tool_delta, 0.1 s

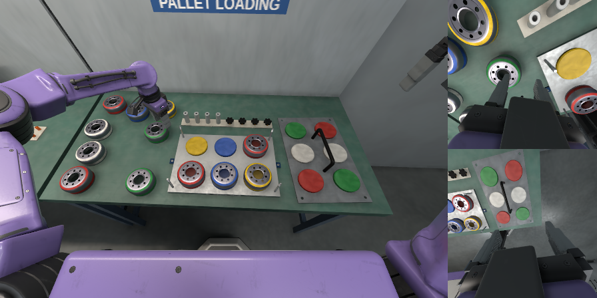R 490 263 355, 0 100 0, 100 0 0, 94. L -252 538 483, 0 100 0, 77 0 -64, 52. Base. Head 0 57. Camera 647, 0 84 54, 100 0 0

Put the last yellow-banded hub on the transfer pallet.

R500501500 L493487531501500500500 B500500500
